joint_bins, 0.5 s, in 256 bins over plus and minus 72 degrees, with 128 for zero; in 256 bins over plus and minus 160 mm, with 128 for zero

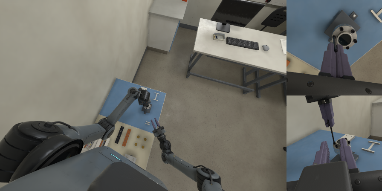R joints 21 25 -117 64 68 18 55, 309 -20 181, 61 79 0, 79 -61 0, 24. L joints 5 -3 -6 86 -71 -92 -63, 397 117 184, 0 0 -100, 63 -78 0, 4. Torso joints 728. Base. Camera 207 25 1013, 29 16 -94, 47 -88 0

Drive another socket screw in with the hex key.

128 128 128 128 128 128 128 64 122 127 127 137 156 124 148 0 128 128 128 128
